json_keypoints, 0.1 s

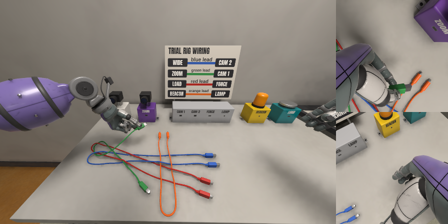R 419 -344 243, 5 66 -75, 61 -62 -50, 96, tips 15 -12 123, 21 106 124, 4 106 125, -13 107 122. L 564 127 100, -3 -89 -45, -30 -43 85, 1, tips 15 -36 124, 16 -59 126, 6 -45 62, -10 -44 56. Base. Camera 203 1 391, 85 1 -52, 1 -100 0
{"right": {"points": [413.1, -423.3, 332.8, 383.4, -308.6, 271.6, 453.9, -380.1, 213.5], "thumb": [15.0, -12.0, 123.1], "index": [21.1, 105.7, 124.2], "middle": [3.9, 106.4, 125.3], "ring": [-12.5, 106.7, 121.6]}, "left": {"points": [567.1, 234.1, 154.5, 561.1, 122.9, 108.7, 567.2, 131.7, 91.2], "thumb": [15.0, -36.5, 124.2], "index": [16.3, -59.0, 125.6], "middle": [6.5, -44.9, 62.4], "ring": [-10.1, -43.6, 55.5]}, "base": [0.0, 0.0, 0.000]}

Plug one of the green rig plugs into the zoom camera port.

{"right": {"points": [413.0, -423.2, 332.5, 383.3, -308.6, 271.3, 453.8, -380.0, 213.2], "index": [21.1, 105.6, 124.3], "ring": [-12.6, 106.7, 121.6]}, "left": {"points": [578.1, 240.7, 129.3, 592.5, 125.8, 96.5, 595.1, 133.1, 78.0], "thumb": [16.8, -50.6, 119.6], "index": [18.6, -45.1, 120.8], "middle": [6.4, -44.9, 62.3], "ring": [-10.1, -43.6, 55.6]}}
